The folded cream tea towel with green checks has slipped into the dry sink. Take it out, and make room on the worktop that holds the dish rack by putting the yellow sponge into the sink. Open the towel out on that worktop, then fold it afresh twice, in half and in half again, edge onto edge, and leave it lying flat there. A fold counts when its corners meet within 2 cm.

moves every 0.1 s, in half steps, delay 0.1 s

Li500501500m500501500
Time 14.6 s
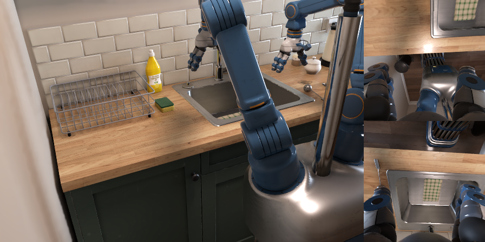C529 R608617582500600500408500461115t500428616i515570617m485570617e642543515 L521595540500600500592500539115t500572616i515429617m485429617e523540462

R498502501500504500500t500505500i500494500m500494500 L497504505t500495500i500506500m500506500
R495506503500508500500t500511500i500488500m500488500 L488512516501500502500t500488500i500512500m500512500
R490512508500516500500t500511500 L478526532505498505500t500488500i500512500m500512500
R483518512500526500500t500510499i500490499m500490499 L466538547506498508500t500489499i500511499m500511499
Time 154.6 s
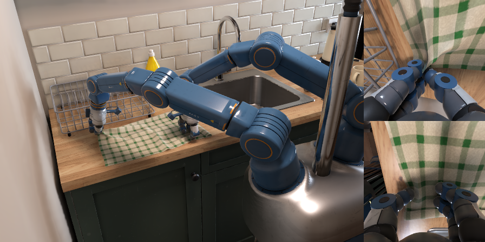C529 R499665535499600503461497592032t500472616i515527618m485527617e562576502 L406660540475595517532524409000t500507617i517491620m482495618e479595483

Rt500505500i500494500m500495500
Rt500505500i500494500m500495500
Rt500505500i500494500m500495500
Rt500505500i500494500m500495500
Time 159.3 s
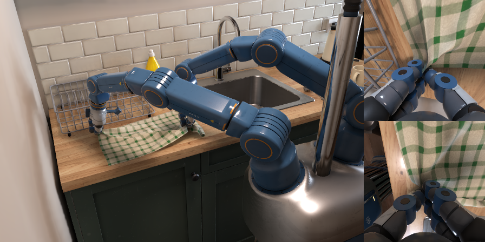C529 R497652538499600503461497592000t500495616i518506619m483507619e563574503 L406660540475595517532525409000t500507617i517491620m482495618e479595483

R487446528503500505500
R486446534502500507500
R485446537504500507500
R483448537504500507500
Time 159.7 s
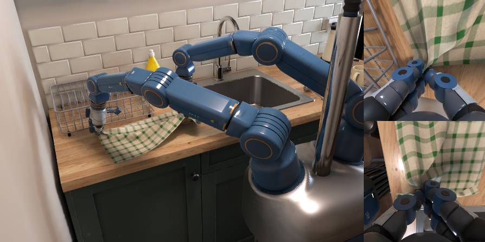C529 R495642544495600505461494592000t500495616i518506619m483507619e564574505 L406660540475595517532525409000t500507617i517491620m482495618e479595483

R484452533502500507500
R490464524503500505500
R492478515
R496490507
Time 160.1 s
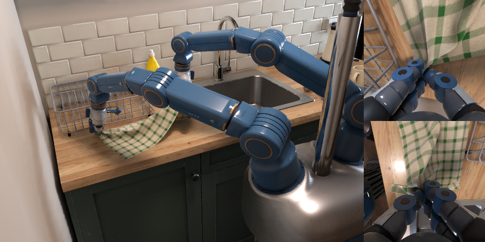C529 R491632551491599507462489592000t500495616i518506619m483507619e564577510 L406660540475595517532524409000t500507617i517491620m482495618e479595483

hold
hold
hold
hold
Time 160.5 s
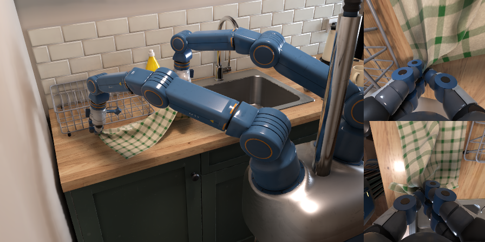C529 R491632552491599507462490592000t500495616i518506619m482506619e564577510 L406660540475595517532524409000t500507617i517491620m482495618e479595483

hold
hold
hold
hold
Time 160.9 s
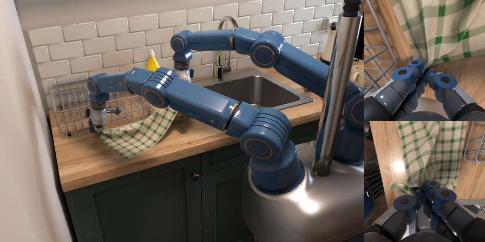C529 R491632552491599507462490592000t500495616i518506619m482506619e564577510 L406660540475595517532524409000t500507617i517491620m482495618e479595483

hold
hold
hold
hold
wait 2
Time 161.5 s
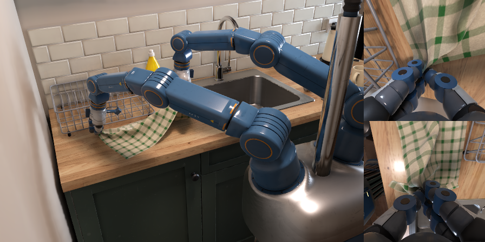C529 R491632552491599507462490592000t500495616i518506619m481505618e564577510 L406660540475595517532524409000t500507617i517491620m482495618e479595483

hold
Ri497486491m504487492
hold
Rt500511491
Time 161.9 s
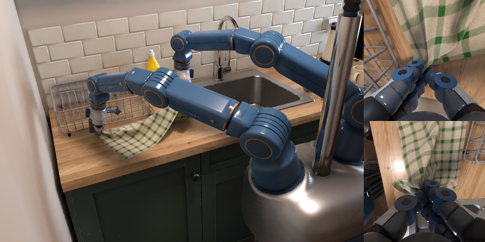C529 R491632552491599508462490592000t500501613i520503617m481498615e564577510 L406660540475595517532524409000t500507617i517491620m482495618e479595483

hold
hold
hold
Rt500509493i495494496
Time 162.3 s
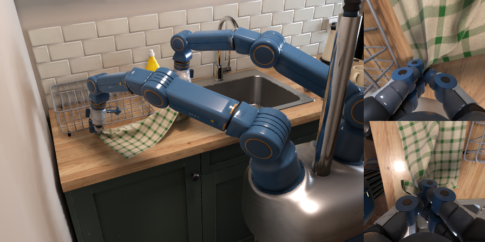C529 R491632552491599507462489592000t500502612i521498614m481498614e564577510 L406660540475595517532524409000t500507617i517491620m482495618e479595483

hold
hold
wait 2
R502502492498500501500
R506508483497498503500
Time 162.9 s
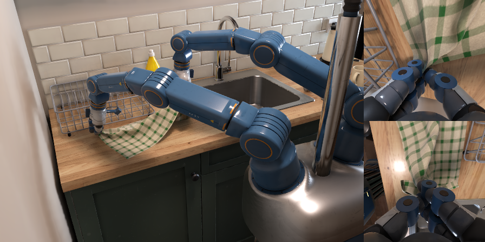C529 R491632551491599507462490592000t500502612i520498614m481498614e564577510 L406660540475595517532524409000t500507617i517491620m482495618e479595483

R511514472495496505500
R516522461491496504500
R516526459490496506500
R516530461492496506500
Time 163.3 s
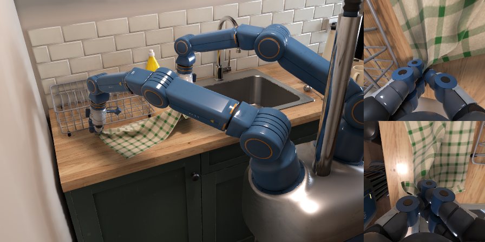C529 R494635546488599503460493591000t500502612i520498614m481498614e567571507 L406660540475595517532524409000t500507617i517491620m482495618e479595483

R513534464492496506500
R511536470494496507500
R510536476495496505500
R508532477495496505500
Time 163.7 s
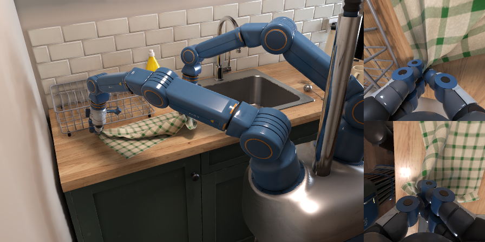C529 R497644537482598496457496590000t500502612i520498614m481498614e571565506 L406660540475595517532524409000t500507617i517491620m482495618e479595483

R506526483
R505516489500498502500
hold
R500500498
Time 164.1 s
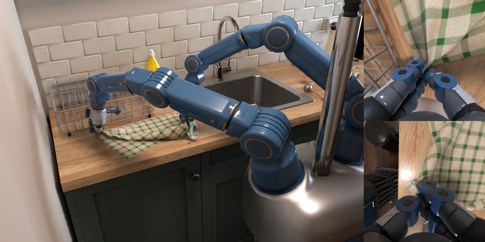C529 R498649534480598494455496589000t500502612i520497614m481498614e572564506 L406660540475595517532524409000t500507617i517491620m482495618e479595483

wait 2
R502500500
hold
R502502499500498498500
R505504495503496497500
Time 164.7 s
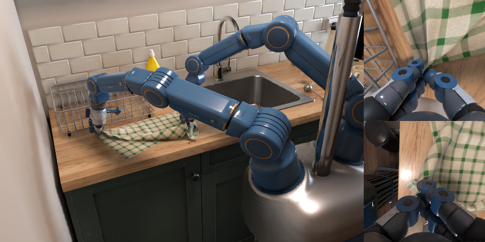C529 R498650534481598494455497589000t500502612i520497614m481498614e572564506 L406660540475595517532524409000t500507617i517491620m482495618e479595483

R508510494506494493500
R513514491509492490500
R514518487509490488500
R514520487509492488500
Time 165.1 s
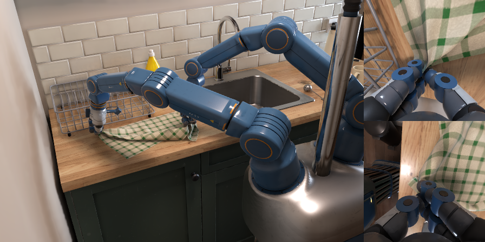C529 R500652532487599498450495587000t500502612i519497613m481498614e571565504 L406660540475595517532524409000t500507617i517491620m482495618e479595483

R511520488506498491500
R509522490503502495500
R505522489503506497500
R503520488504506499500t500492504i496509505m503508504
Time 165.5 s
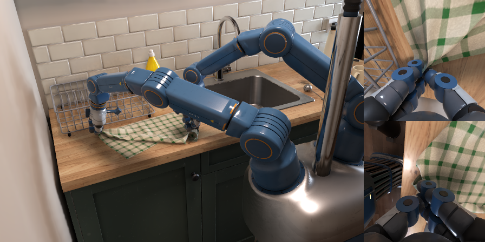C529 R502658530493600502450494586000t500502612i519497613m481498614e568567500 L406660540475595517532524409000t500507617i517491620m482495618e479595483

R502514490504506499500t500490503
R503510495t500509492i496495496m503493495
hold
R500502498
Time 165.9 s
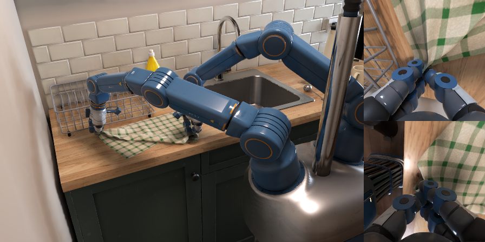C529 R503660529493600505452493587000t500501612i519499614m481497614e567567498 L406660540475595517532524409000t500507617i517491620m482495618e479595483

R500500498t500510493e496502493
hold
hold
R496498499 L500500498
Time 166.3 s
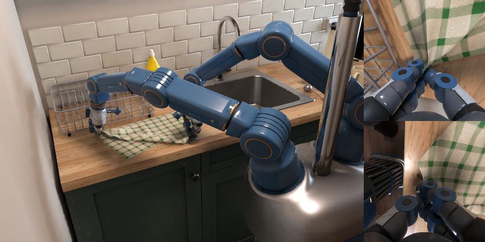C529 R503660528494600504452493587000t500501612i519499614m481497614e566567497 L406660540475595517532524409000t500507617i517491620m482495618e479595483

R490494498 L503498497t500490492i498510494m503506496
R483490496498500500500 L504498493t500506499i498492500m503488502
R477488494 L502498490t500524501i498473499m503469501
R473486493 L502498490t500536499i498469498m503464499
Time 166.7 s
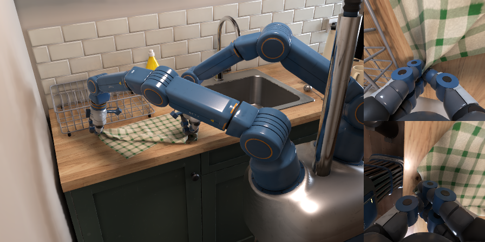C529 R500659528494600504452494587000t500501612i519499614m481497614e565568497 L407660539475595517532524409000t500508616i517490620m482492618e479594482

R469488492498500500500 L504498491t500534499i499471497m502469498
R469494492 L505498489t500521498i500483498m501481498
R469500492499500498500 L505498489i500489498
R468502494 L504498491
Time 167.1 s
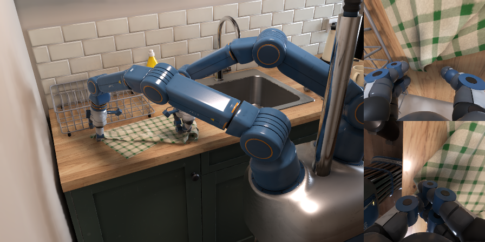C529 R492657526495600502452495588000t500501612i519499614m481497614e561575497 L408660537475595517532525409058t500542616i515462618m485461618e479590480

R468506494t500494504i496507505m504509505 L504494491500502500500
R468506494t500490504i497507505m503509505 L509484488497506497500
R471506493498500500500t500490503m503509505 L514474485491512494500m500499500
R479504495 L518464484488520491500
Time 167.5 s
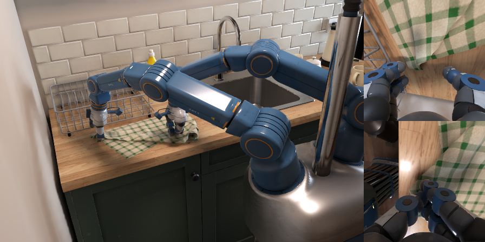C529 R485658525496600502452496588000t500497614i519503617m481501616e557583498 L409657534478596515528521406062t500543616i515459617m485459618e479587478

R488502499m503506503 L521458482486524490500
R494500499t500497501i498501501m502503502 L526462479486528490500
Rt500500499m502501500 L532470479488530491500
Rt500505497i499495498m501496498 L536484478489530493500
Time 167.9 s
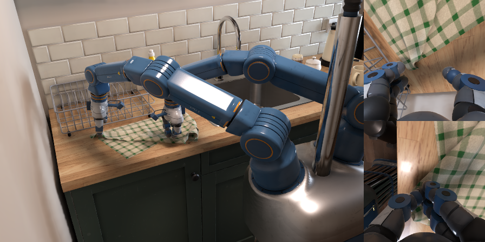C529 R483659525496600501452497588000t500492616i517505618m483505618e556585498 L414649531486599509511511401062t500543616i515458617m485459618e480584477

Rt500509495i499492496m501493496 L539496477491532494500
Rt500511493i499490494m501491495 L541502475493534494500
Rt500498501i499502501m501502501 L543502476495534497500
L543502476497532497500e506470466
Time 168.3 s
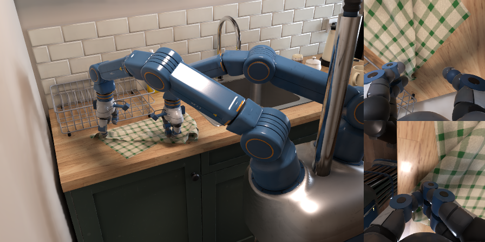C529 R483659524496600501452497588000t500495614i517502617m483503617e556585498 L424649525492600506483504402062t500543616i515458617m485459618e483575470

L543502476497532495500e504476466
Rt500499501m502502501 L541502475495534495500
L541502477495534495500
L543502476497532495500
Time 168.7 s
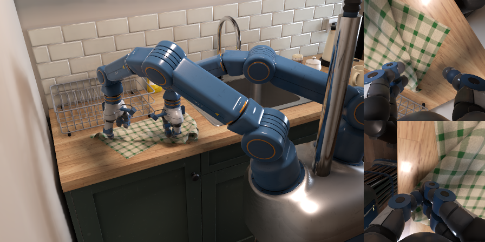C529 R483659524496600501452497588000t500492615i517505618m483504618e556585498 L432649520496600504461503408062t500543616i515458617m485459618e484570465

L543502476497532495500
L541502477497532495500
L536504478497530495500
L529502484499522496500
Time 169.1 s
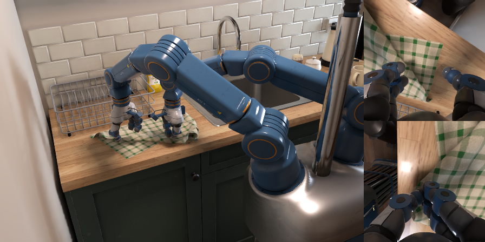C529 R483659524496600501452497588000t500493616i517505618m484505618e556586498 L442650514500600503437502422062t500543616i515458617m485459618e487564458

L519500490499514496500
L510500494
R500500500
hold
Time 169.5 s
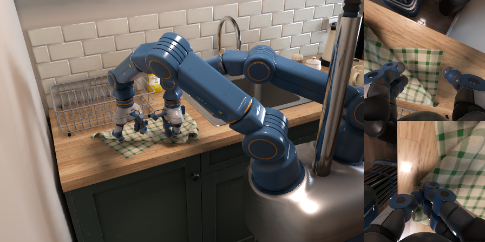C529 R483659525496600501452497588000t500493616i517505618m484505618e556586498 L445651513503600502433503426062t500543616i515458617m485459618e487563457

hold
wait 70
R504496501500496500500t500496501i499503502m501504502 L500500500
R510490502500488498500t500485503i499515504m501515504 L500502498500502500500
R515484506499480496500t500473502i499524501m501524501 L500506498
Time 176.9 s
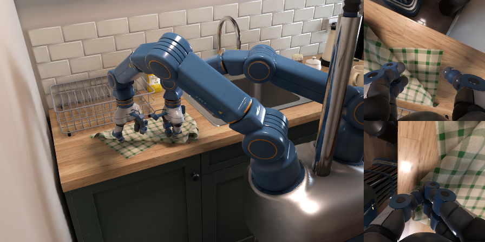C529 R484658525496600501450497586000t500491616i516506619m484506619e556585498 L445651513503600502433503426062t500543616i515458617m485459618e487563457

R521478507499472496500t500471499i499529499m501529499 L500508498500504500500
R525478508499468496500t500480498 L500510498
R527482507499466496500t500488497 L502510499502504500500
R527488509500466498500t500494499i500510498m500512498 L503510497
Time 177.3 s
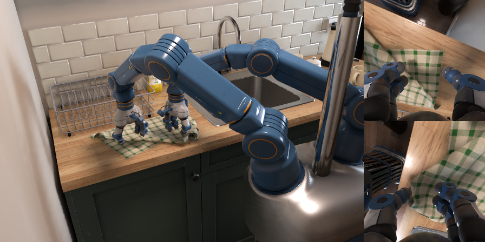C529 R489654527499600500429499571045t500464616i515532619m485531619e560579500 L445653513503600502430503428062t500543616i515458617m485459618e487564457

R528494511501466502500 L501510496500504500500
R530498513501466502500m500504499 L501510496
R528500511501466502500 L500510498500504502500
R528502511501466502500 L500510498500504502500
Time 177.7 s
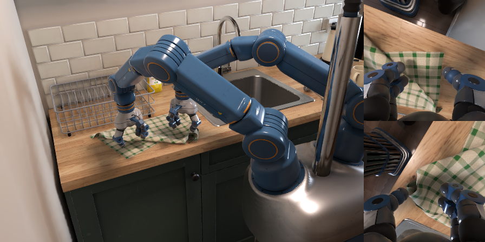C529 R495653529497600501413497549054t500461616i515537617m485537618e565572503 L445655512502600502428503430062t500543616i515458617m485459618e486565457

R526504511501468502500i500501500 L503510497500504500500
R520508509502476500500 L503510497500504500500
R513514505502484500500 L500510498500504500500
R506524501500490500500 L500512498
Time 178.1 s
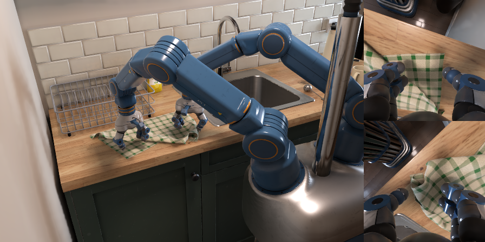C529 R500655531496600502405496532054t500461616i515537617m485538618e568569505 L445658512502600502426503433062t500543616i515458617m485459618e486565457

R502528500 L500514498500502500500
R500528500500498500500 L500516498
R500526500500496500500 L500518498500502500500
R500520500 L500518498
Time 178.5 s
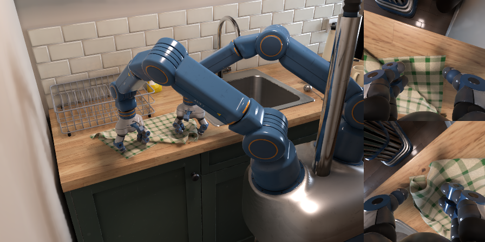C529 R500661532496600501404496529054t500461616i515538617m485538618e567571506 L446661511502600502426503433062t500543616i515458617m485459618e485566458

R500512500 L500518500
L500514500
L500508500
hold
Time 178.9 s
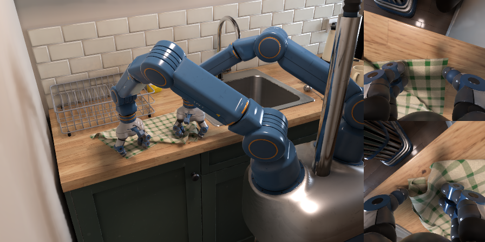C529 R500663532496600501404496528054t500461616i515538617m485538618e566573507 L445665511502600502425503434062t500543616i515458617m485459618e483569459

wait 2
R501500502t500505500i500495500m500495500 Lt500495500i500505500m500505500
R503502505
R503502505t500505500m500495500 L500500498m500505500
R503500505t500505500i500495500m500495500 Lt500495500i500505500m500505500
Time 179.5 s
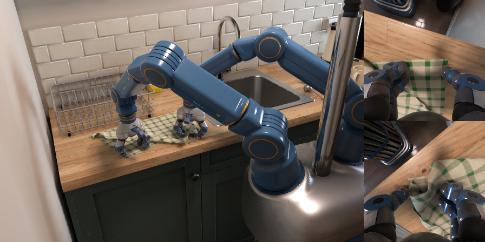C529 R500663532496600501404496528049t500464616i515535617m485535618e566573507 L445665511502600502425503434057t500541616i515461617m485461618e483569459

Rt500505500i500495500m500495500 Lt500495500i500505500m500506500
Rt500505500i500495500m500495500 Lt500495500i500505500m500506500
Rt500505500i500495500m500495500 Lt500495500i500505500m500506500
Rt500505500i500495500m500495500 Lt500495500i500505500m500506499
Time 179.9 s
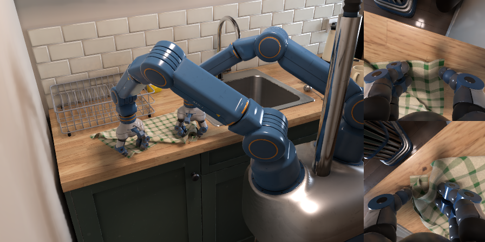C529 R501664533496600501404496528038t500469616i515530617m485530618e566573508 L445665511502600502425503434046t500535616i515466617m485467618e483569458

Rt500505500i500495500m500495500 Lt500495500i500505500m500506499
Rt500505500i500495500m500494500 Lt500495500i500505500m500506500
Rt500505500i500495500m500494500 Lt500495500i500505500
Rt500505500i500495500m500494500 L500498500t500495500i500505500m500504500
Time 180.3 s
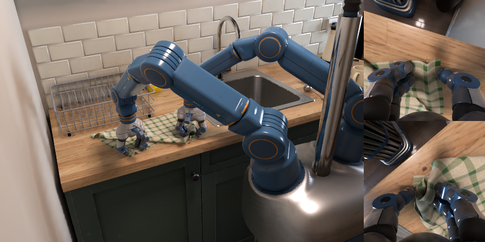C529 R501664533496600501404496528028t500475616i515525617m485525618e566573508 L445665511502600502425503434035t500530616i515471617m485473617e483569458

Rt500505500i500495500m500494500 Lt500495500i500505500m500505500
Rt500505500i500495500m500494500 Lt500495500i500505500m500505500
Rt500506500i500495500m500494500 Lt500495500i500505500m500505500
Rt500506500i500494500m500493500 Lt500495500i500505500m500506500
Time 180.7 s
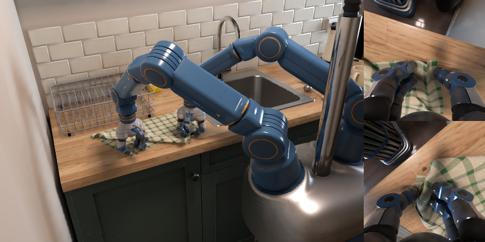C529 R501664533496600501404496528017t500480616i515520618m485519618e566573508 L445665511502600502425503434025t500524616i515476617m485477618e483569458

Rt500506500i500494500m500492502 Lt500495500i500505500m500506500
Rt500506500i500493501m500492502 Lt500495500i500505500m500506500
Rt500506500i500492502m500491500 Lt500495500i500505500m500506500
Rt500506500i500492501 Lt500495500i500505500m500507502
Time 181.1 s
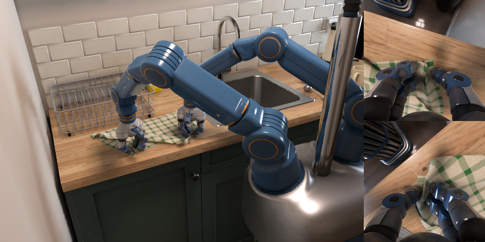C529 R501664533496600501404496528006t500486617i515515619m485513621e566573508 L445665511502600502425503434015t500519616i515481618m485483618e483569458

Rt500507499i500492499m500493497 Lt500495500i500506500m500507502
R500500500t500507499i500492497 Lt500495500i500507502m500508500
Rt500507498 Lt500495500i500507502m500507499
Rt500503499m500497499 Lt500495500i500508500
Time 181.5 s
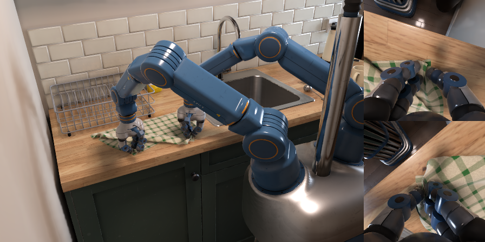C529 R501663533496600501404496528000t500490618i515510620m485507619e566573508 L445665511502600502425503434004t500514616i515486619m485490620e484568458

Rt500502498m500501500 Lt500494500
Lt500494499i500505498
Rm501502501 Lt500493499m500503499
Rt500504498i500499500 Lt500498499
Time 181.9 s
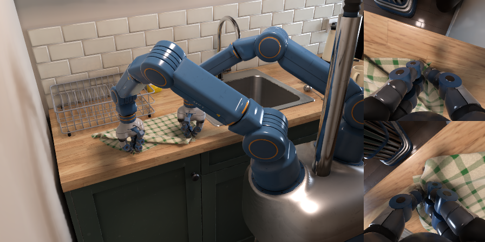C529 R501664533496600501404496528000t500490617i515509620m484507619e566573508 L445665511502600502425503434000t500510617i515491620m485491620e484568458

Rt500509495i500495497m501496498 Lm499500500
Rt500514491i500489495m500490495
Rt500516488i500486492m500486492 Lt500494497i499501500m500502499
Rt500516488 Lt500488493i499505497m500508496
